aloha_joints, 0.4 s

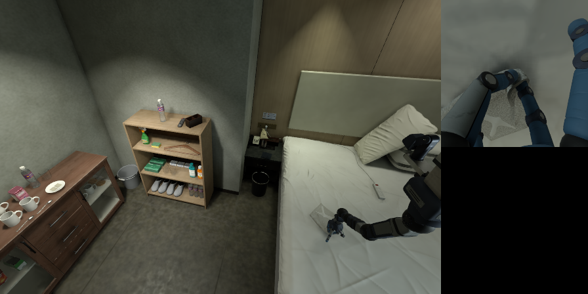R joints -8 16 49 0 -66 -49, 351 50 49, -1 0 -100, 54 84 0, 0, tips 0 -4 147, 90 0 145, -1 9 151, -89 0 145. Torso joints 488. Base. Camera -644 761 1529, 79 14 -60, 17 -99 0
[-0.140, 0.285, 0.861, -0.006, -1.152, -0.855, 0.00, 0.000, -0.004, 0.147, 0.090, 0.000, 0.145, -0.001, 0.009, 0.151, -0.089, 0.000, 0.145, 0.488, 0.000, 0.000, 0.000]

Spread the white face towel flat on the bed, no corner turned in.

[-0.140, 0.287, 0.860, -0.006, -1.151, -0.854, 0.00, 0.000, 0.025, 0.125, 0.090, 0.000, 0.145, 0.000, -0.038, 0.112, -0.089, 0.000, 0.145, 0.488, 0.034, -0.003, 0.000]
